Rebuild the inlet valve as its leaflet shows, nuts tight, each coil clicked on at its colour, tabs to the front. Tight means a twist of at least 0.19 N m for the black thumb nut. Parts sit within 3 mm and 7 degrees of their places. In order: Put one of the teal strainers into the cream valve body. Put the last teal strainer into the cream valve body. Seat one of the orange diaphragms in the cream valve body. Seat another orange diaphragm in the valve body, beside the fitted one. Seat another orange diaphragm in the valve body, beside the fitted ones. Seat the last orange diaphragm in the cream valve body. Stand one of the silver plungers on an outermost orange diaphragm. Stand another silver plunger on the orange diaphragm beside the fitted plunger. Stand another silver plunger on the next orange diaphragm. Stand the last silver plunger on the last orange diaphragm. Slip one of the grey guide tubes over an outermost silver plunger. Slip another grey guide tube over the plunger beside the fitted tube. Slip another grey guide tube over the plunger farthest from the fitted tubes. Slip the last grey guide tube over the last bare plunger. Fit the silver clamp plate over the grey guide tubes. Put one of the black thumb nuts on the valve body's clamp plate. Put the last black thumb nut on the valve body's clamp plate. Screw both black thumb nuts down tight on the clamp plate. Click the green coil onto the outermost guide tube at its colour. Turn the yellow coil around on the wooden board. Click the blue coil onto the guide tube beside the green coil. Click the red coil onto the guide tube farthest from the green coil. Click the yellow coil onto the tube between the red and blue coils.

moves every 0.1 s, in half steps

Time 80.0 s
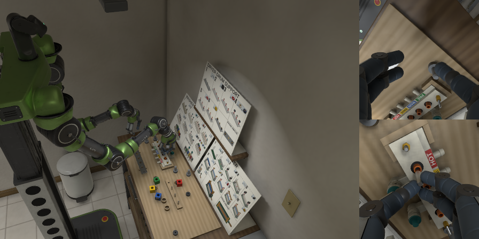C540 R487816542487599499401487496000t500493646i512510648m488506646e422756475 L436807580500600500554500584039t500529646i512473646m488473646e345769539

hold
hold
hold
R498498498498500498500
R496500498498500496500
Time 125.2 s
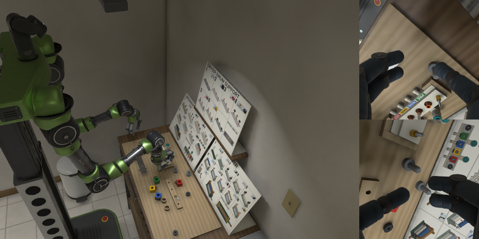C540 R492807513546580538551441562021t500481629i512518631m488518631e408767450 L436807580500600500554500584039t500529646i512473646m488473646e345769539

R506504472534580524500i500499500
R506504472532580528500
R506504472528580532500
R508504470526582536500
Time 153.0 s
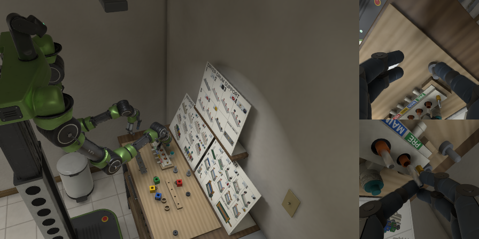C540 R476815567473576559412456516000t500492645i512509647m488503645e420759471 L436807580500600500554500584039t500529646i512473646m488473646e345769539

hold
R498500498502500498500
R498502498504500496500
R498504498
R498504498
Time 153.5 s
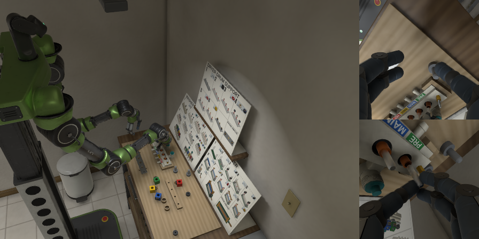C540 R476816567474575561411457515000t500492645i512509647m488503645e419759470 L436807580500600500554500584039t500529646i512473646m488473646e345769539

R498504498
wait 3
R500498498
hold
R502498500
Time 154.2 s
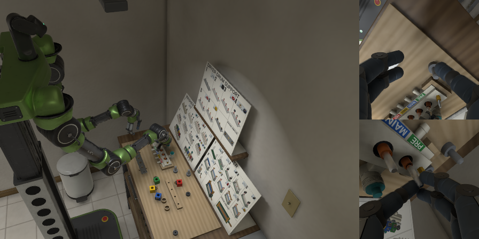C540 R476817567474575561411457515000t500492645i512509647m488503645e419759470 L436807580500600500554500584039t500529646i512473646m488473646e345769539

R500500500
hold
R498502498
hold
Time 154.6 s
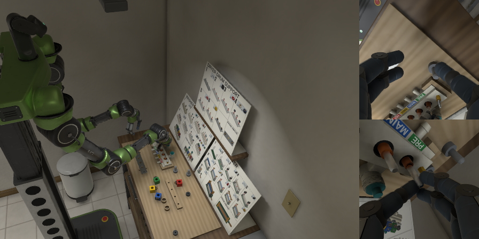C540 R477817567474575561411457515000t500492645i512509647m488503645e419759470 L436807580500600500554500584039t500529646i512473646m488473646e345769539

R498502498
hold
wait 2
R500502498
R500506498
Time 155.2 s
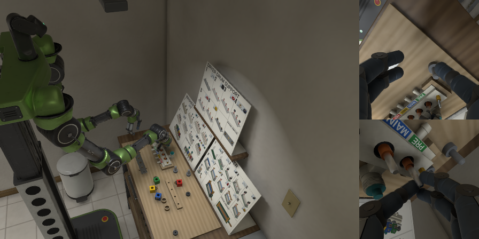C540 R477818567474575561411457515000t500492645i512509647m488503645e420759470 L436807580500600500554500584039t500529646i512473646m488473646e345769539

R498510498
R498510498
R498506498
R498502498t500502499i500495498
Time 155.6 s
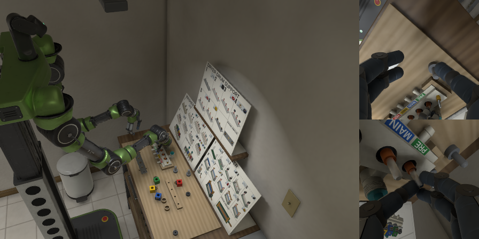C540 R477820567474575561411457515000t500492645i512509647m488503645e420759470 L436807580500600500554500584039t500529646i512473646m488473646e345769539

Rt500501500i500498499
Rt500499500i500501500m500501500
Rt500498500i500502500m500503500
Rt500497500i500503500m500504500
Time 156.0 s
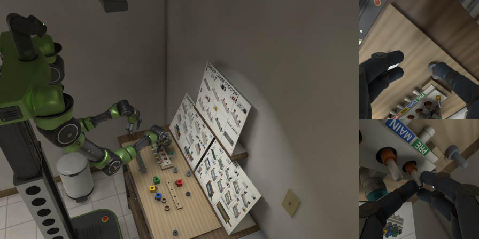C540 R477820567474575561411457515000t500490646i512510648m488504645e420759470 L436807580500600500554500584039t500529646i512473646m488473646e345769539

Rt500496500i500504500m500505500
Rt500494500i500506500m500509501
Rt500495500i500504499m500508501
Rm500507501
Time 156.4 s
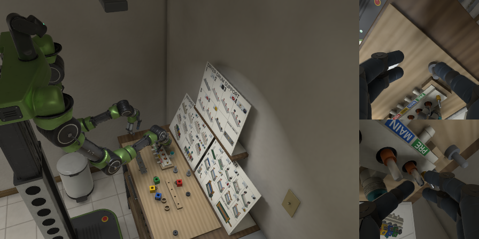C540 R477820567474575561411457515012t500485646i512515647m488512646e420759470 L436807580500600500554500584039t500529646i512473646m488473646e345769539

hold
hold
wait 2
R498490498
R498482498
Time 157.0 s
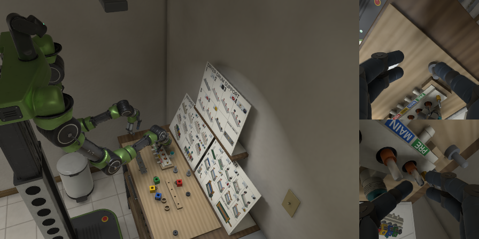C540 R477820567474575561411457515016t500483646i512516646m488516646e420759470 L436807580500600500554500584039t500529646i512473646m488473646e345769539

R498470498
R500466498
R504472490496500498500
R512484476490498498500t500496500i500503500m500503500
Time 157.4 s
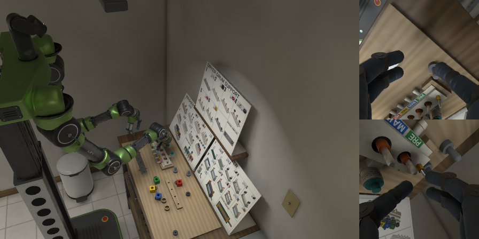C540 R477815567474575561411457515016t500483646i512516646m488516646e419759470 L436807580500600500554500584039t500529646i512473646m488473646e345769539

R527492452482496494500
R541494430474492492500m500503500
R553492411466490488500
R557490401460488488500
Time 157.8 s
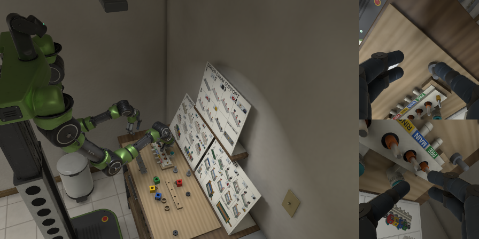C540 R483814556476584548408464517022t500480646i512519647m488519646e421759469 L436807580500600500554500584039t500529646i512473646m488473646e345769539

R557490393458488486500
R557490393456488485500
R557492393458490484500
R557498397458490484500
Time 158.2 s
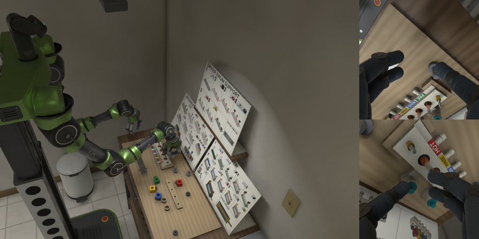C540 R494812537482595524404477518023t500479646i512519647m488519646e424758468 L436807580500600500554500584039t500529646i512473646m488473646e345769539

R551508405462490486500
R543518420468490488500
R527526448478494490500
R514528474
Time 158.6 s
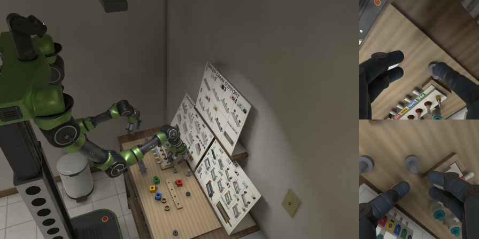C540 R503815522489599504402488517023t500479646i512519647m488519646e426758467 L436807580500600500554500584039t500529646i512473646m488473646e345769539

R504520490
hold
hold
hold
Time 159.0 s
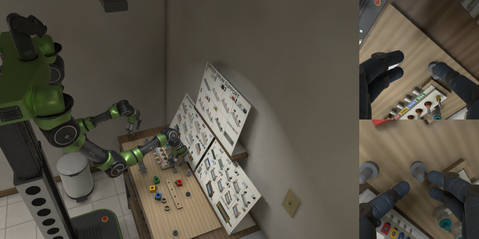C540 R503818521490599502402490516023t500479646i512519647m488519646e426758467 L436807580500600500554500584039t500529646i512473646m488473646e345769539

R498506498
R498514498t500505500i500496500m500496500
R498524496t500506500i500495500
R500530496t500506500i500495500m500495500
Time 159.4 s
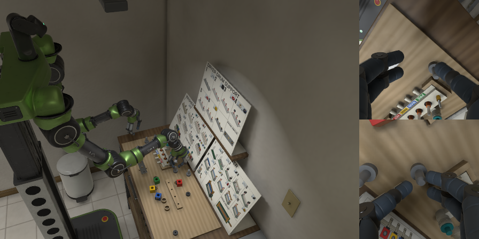C540 R503821520490599502402490516015t500484646i512516647m488516646e426758467 L436807580500600500554500584039t500529646i512473646m488473646e345769539

R500528496t500506500i500495500m500495500
R498520498t500506500i500495500m500495500
R498510498t500506500i500495500m500495500
Rt500506500i500495500m500495500
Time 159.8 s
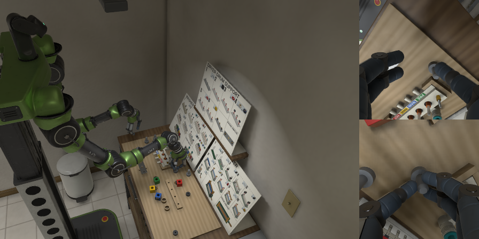C540 R504824520490599502402490516005t500490646i512511647m488511647e426758467 L436807580500600500554500584039t500529646i512473646m488473646e345769539

Rt500502499i500499499m500499499
R498498498t500504497i500496498m500497498
R498488498t500506497i500495498m500496498
R498472500i500495498
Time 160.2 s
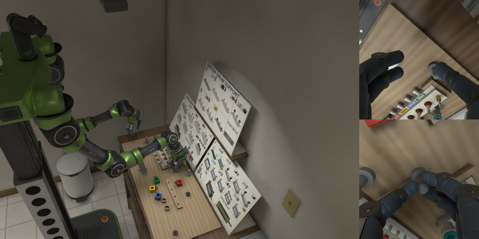C540 R503823520490599502402490516003t500491645i512511647m488511646e426758466 L436807580500600500554500584039t500529646i512473646m488473646e345769539

R494448506500498500500
R488432514
R476422528
R466422540
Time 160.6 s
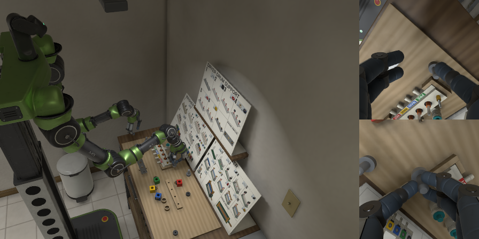C540 R501812523490600502402490516003t500491645i512511647m488511646e425758467 L436807580500600500554500584039t500529646i512473646m488473646e345769539

R455428553500498500500
R449438561
R447454563500496502500
R451474557
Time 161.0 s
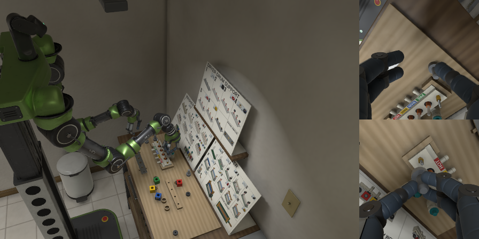C540 R492802534490599501401490514003t500491645i512511647m488511646e423757472 L436807580500600500554500584039t500529646i512473646m488473646e345769539

R459504546
R472528532500498500500
R482540518
R492536508
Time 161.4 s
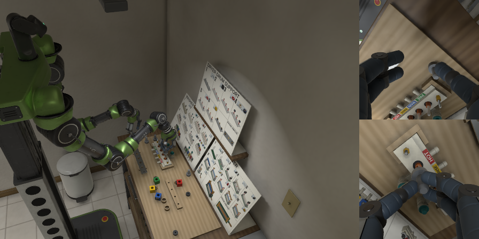C540 R488806540490599501401490513003t500491645i512511647m488511646e422757474 L436807580500600500554500584039t500529646i512473646m488473646e345769539

R496524500
hold
hold
R498498498
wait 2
R498502498498500498500
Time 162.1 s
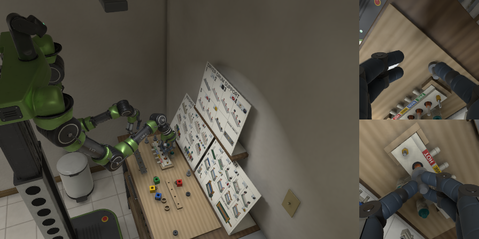C540 R488808540490599501401490513003t500491645i512511647m488511646e421757474 L436807580500600500554500584039t500529646i512473646m488473646e345769539

R498504498
R498506498498500498500
R498504498
R498506498
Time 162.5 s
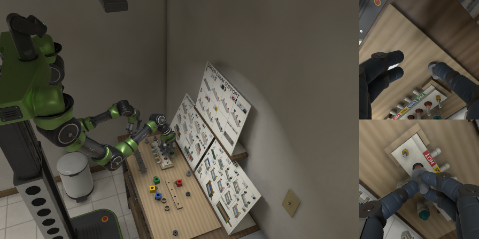C540 R488809540491600500401491513003t500491645i512511647m488511646e421757475 L436807580500600500554500584039t500529646i512473646m488473646e345769539

R498508498
R498518498
R498524498
R498524498
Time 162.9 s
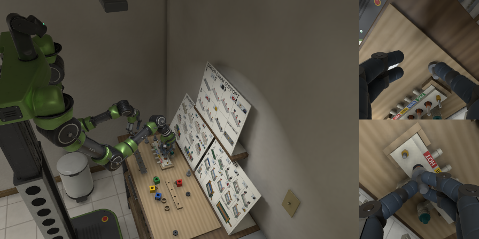C540 R487812540491600500401491513003t500491645i512511647m488511646e421757474 L436807580500600500554500584039t500529646i512473646m488473646e345769539

R498516498
R498508498
hold
hold
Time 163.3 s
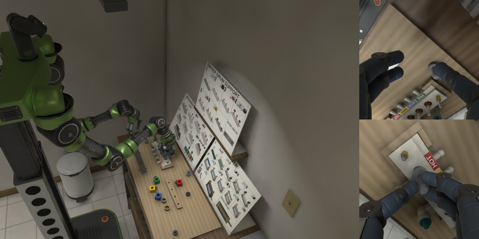C540 R487815540491600500401491513003t500491645i512511647m488511646e421757474 L436807580500600500554500584039t500529646i512473646m488473646e345769539

hold
R500500498
R500502498502500498500
R498506498
R498510498
R498512498
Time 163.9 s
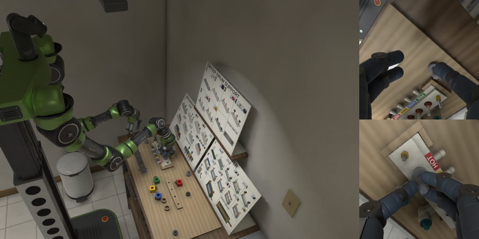C540 R487816540492600501401492513003t500491645i512511647m488511646e421757474 L436807580500600500554500584039t500529646i512473646m488473646e345769539

R498512498
hold
hold
hold
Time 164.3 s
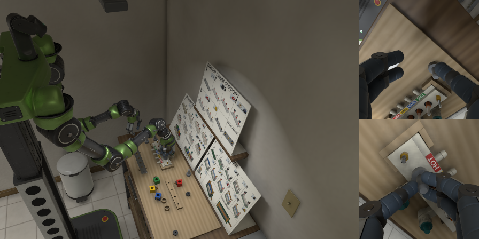C540 R487818540492600501401492513003t500491645i512511647m488511646e421757474 L436807580500600500554500584039t500529646i512473646m488473646e345769539

hold
Rt500502499i500497499m500498499
Rt500501500i500499500m500499500
Rt500498500i500502500m500502500
Rt500497500i500503500m500503500
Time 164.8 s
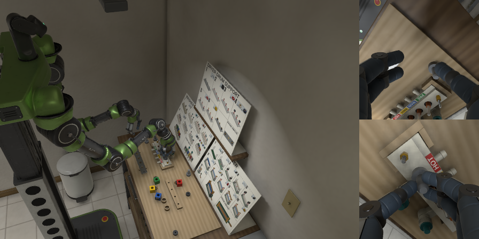C540 R487818540492600501401492513006t500489646i512512647m488512647e421757474 L436807580500600500554500584039t500529646i512473646m488473646e345769539

Rt500496500i500504500m500504500
Rt500491500i500508500m500508500
Ri500506500m500506500
hold
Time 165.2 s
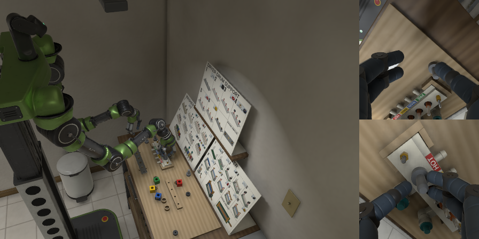C540 R487818540492600501401492513021t500481646i512519647m488519646e421757474 L436807580500600500554500584039t500529646i512473646m488473646e345769539

Ri500501500m500501500
hold
R498492498
R498482498
R498462498
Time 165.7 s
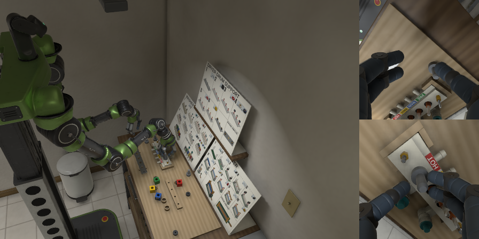C540 R487817540492600501401492513022t500480646i512519647m488519646e421757474 L436807580500600500554500584039t500529646i512473646m488473646e345769539

R500440498
R508432494
R520442484
R540462468
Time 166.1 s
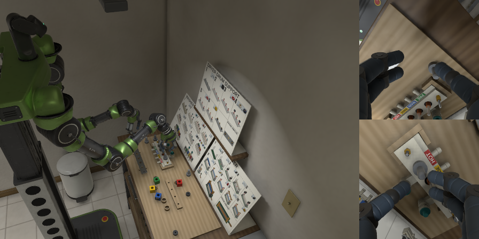C540 R489806539492600501401492513022t500480646i512519647m488519646e421757474 L436807580501600500554500584039t500529646i512473646m488473646e345769539

R569482451500502502500
R591498435
R601510427500502502500
R603520425
